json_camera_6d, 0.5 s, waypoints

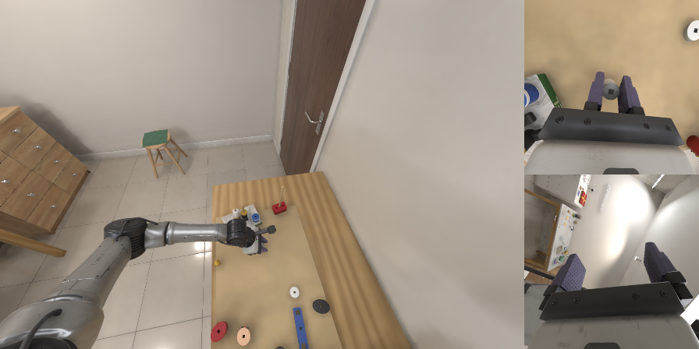R 83 264 -414, -81 56 -19, 15 -13 -98, 94. L 2 299 732, 53 54 65, -2 77 -63, 25. Base. Head 25 51. Camera 833, 0 -63 -78
{"right": {"position": [0.083, 0.264, -0.414], "rotation": [0.573, 0.819, -0.019, 0.147, -0.126, -0.981], "gripper": 0.094}, "left": {"position": [0.002, 0.299, 0.732], "rotation": [0.850, -0.323, -0.416, -0.015, 0.775, -0.632], "gripper": 0.025}, "base": [0.000, 0.000, 0.000], "head": [0.441, 0.891]}

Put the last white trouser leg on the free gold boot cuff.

{"right": {"position": [0.083, 0.264, -0.414], "rotation": [0.573, 0.819, -0.019, 0.147, -0.126, -0.981], "gripper": 0.094}, "left": {"position": [-0.081, 0.126, 0.706], "rotation": [0.795, -0.563, -0.225, 0.346, 0.727, -0.593], "gripper": 0.020}, "base": [0.000, 0.000, 0.000], "head": [0.441, 0.891]}
